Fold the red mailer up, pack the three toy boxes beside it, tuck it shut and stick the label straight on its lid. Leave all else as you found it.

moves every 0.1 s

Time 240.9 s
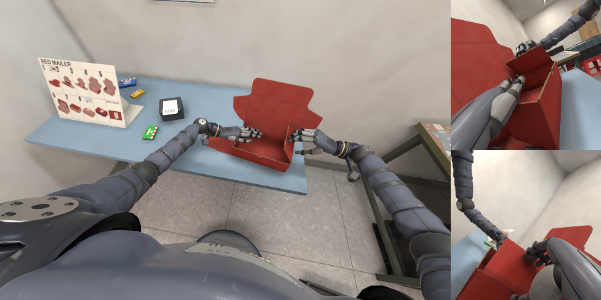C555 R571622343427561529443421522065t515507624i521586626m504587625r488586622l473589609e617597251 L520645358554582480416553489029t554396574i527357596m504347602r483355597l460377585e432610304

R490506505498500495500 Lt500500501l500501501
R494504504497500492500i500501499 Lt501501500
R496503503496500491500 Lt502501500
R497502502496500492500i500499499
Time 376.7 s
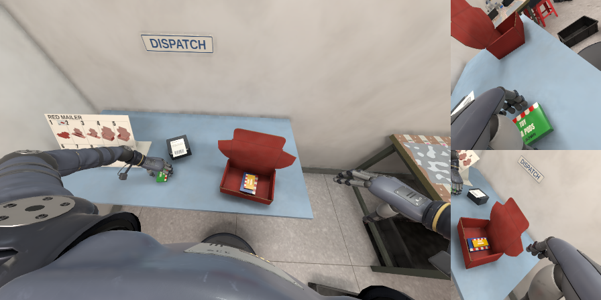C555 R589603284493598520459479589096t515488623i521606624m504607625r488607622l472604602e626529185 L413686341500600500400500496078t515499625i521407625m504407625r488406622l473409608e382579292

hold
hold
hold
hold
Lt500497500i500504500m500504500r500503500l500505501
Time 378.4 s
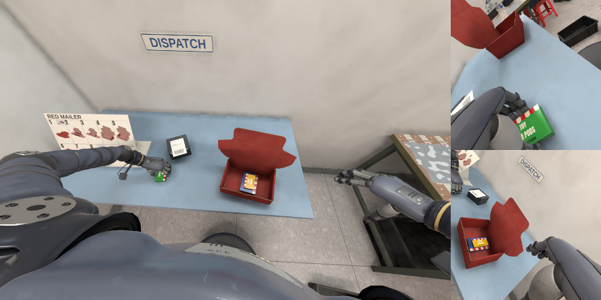C555 R589603284493598520459479589096t515488623i521606624m504607625r488607622l472604602e626529184 L413686341500600500400500496052t515491625i521424626m504424626r488423622l473409609e382579292

Lt500491499i500503499m500501499
Lt500484498i500506499m500503499l500501500
Lt500481498i500508499m500504499
Lt500481498i500510499m500506499r500503499
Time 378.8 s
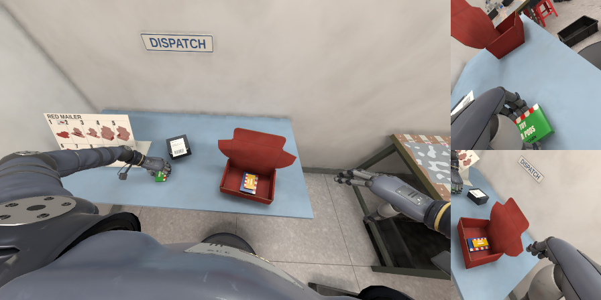C555 R589603284493598520459479589096t515488623i521606624m504607625r488607622l472604602e626529184 L413686341500600500400500496050t516489624i521424625m504424625r488425622l473411609e382579292

L500499500i500511499l500502501
L500490499m500506499
L500479497
L500467495i500510498l500499500
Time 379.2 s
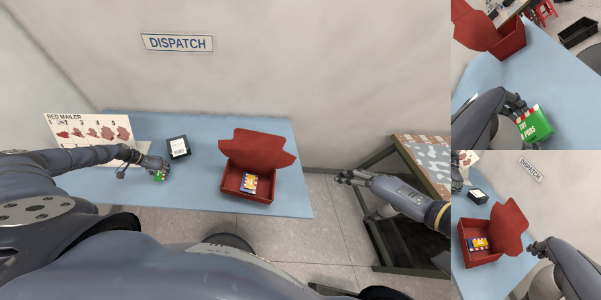C555 R589603284493598520459479589096t515488623i521606624m504607625r488607622l472604602e626529184 L413680340500600500400500496050t516489624i521424626m504424625r488425622l473412610e380575290

L501461494
L502462495
L504468495
L509476496500502500500
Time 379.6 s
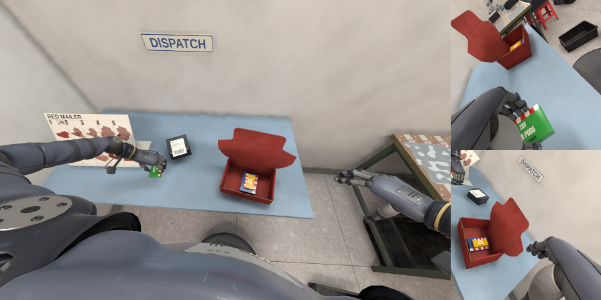C555 R589603284493598520459479589096t515488623i521606624m504607625r488607622l472604602e626529185 L414665338500600501400500496049t516489625i521425625m504425625r488425622l473412610e373565285

L515484496500504500500
L527488495499504500500
L538490494499504500500t499481498
L549490493500504500500e505501510
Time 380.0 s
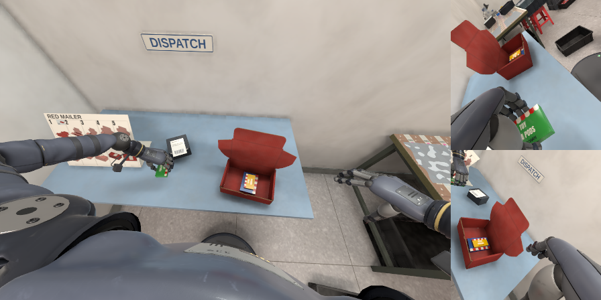C555 R589603284493598520459479589096t515488623i521606624m504607625r488607622l472604602e626529184 L427660335499600500400499503049t516489625i521425625m504425625r488425622l473412610e373563285

R501500500 L554491492500505500500
L555492494500505499500
L553494494500504499500
L549496495500504500500
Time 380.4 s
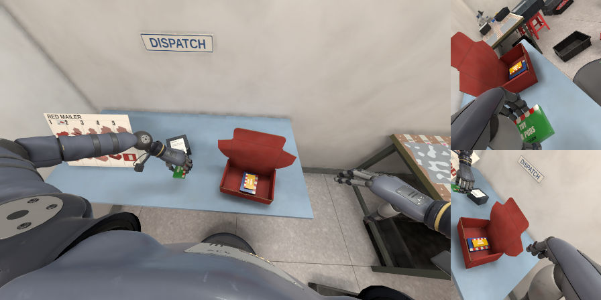C555 R589603284493598520459479589096t515488623i521606624m504607625r488607622l472604602e626529184 L450657333500600500400500509049t515489625i521425625m504425625r488425622l473412609e377566291

L544498496500504500500e517510522
L543500499500504500500
L543500503500505499500
L544500504500505499500
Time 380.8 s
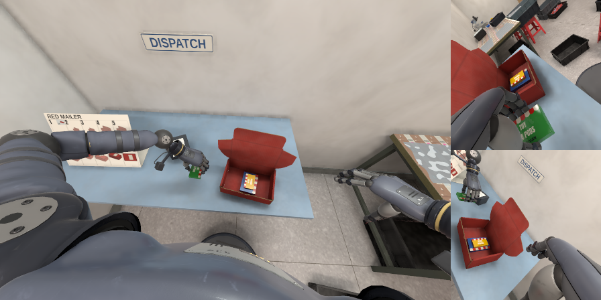C555 R589603284493598520459479589096t515488623i521606624m504607625r488607622l472604602e626529184 L468657333500600500401500516049t515489625i521425625m504425625r488425622l473412609e385571301

L544500505500505500500
L544500505500504500500e530509525
L544500504500504500500
L543500503500505500500
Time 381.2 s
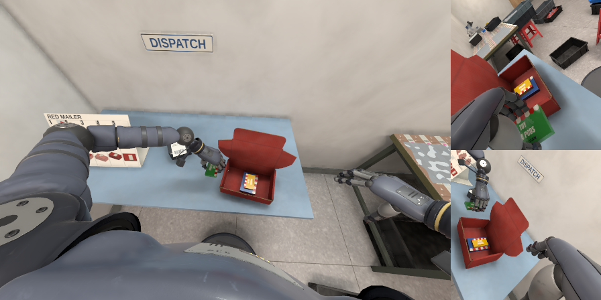C555 R589603284493598520459479589096t515488623i521606624m504607625r488607622l472604602e626529184 L487657335500600500403500523049t515489625i521425625m504425625r488425622l473412609e398575312

L543501500500505500500
L544500497
L544501495e533506516
L544502492
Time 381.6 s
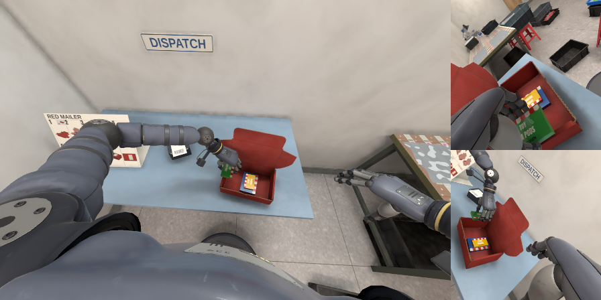C555 R589603284493598520459479589096t515488623i521606624m504607625r488607622l472604602e626529184 L506657334499600499403500526049t515489625i521425625m504425625r488425622l473412609e412579319

L545503490
L543503489
L540505489
L537512491e535509504
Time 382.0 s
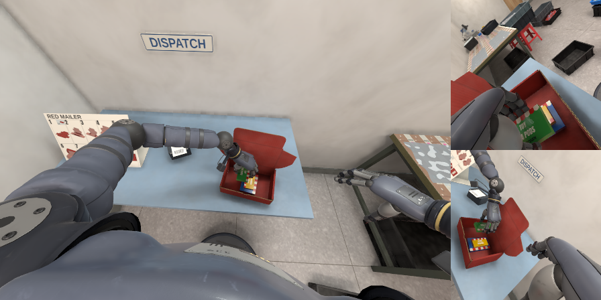C555 R589603284493598520459479589096t515488623i521606624m504607625r488607622l472604602e626529184 L524660329499600499403500526049t515489625i521425625m504425625r488425622l473412609e427583323

L534519492
L523527495
L511532497
L502528499
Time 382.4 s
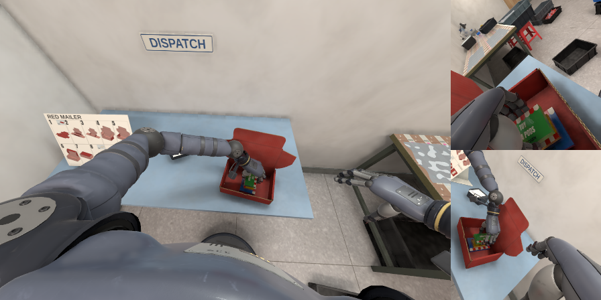C555 R589603284493598520459479589096t515488623i521606624m504607625r488607622l472604602e626529184 L532672327499600499403499526049t515489625i521425625m504425625r488425622l473412609e439590322

L499521499
L499512500
hold
L500500500
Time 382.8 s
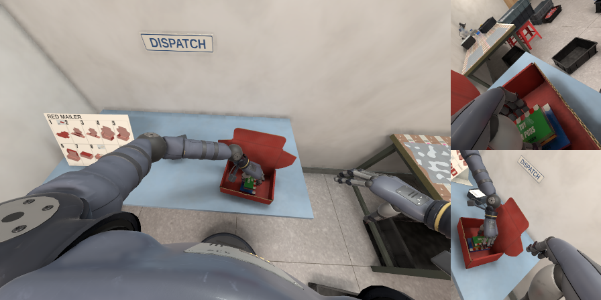C555 R589603284493598520459479589096t515488623i521606624m504607625r488607622l472604602e626529184 L533676327500600500403500526049t515489625i521425625m504425625r488425622l473412609e441594320

hold
hold
L499501500
L499503500
L500504500
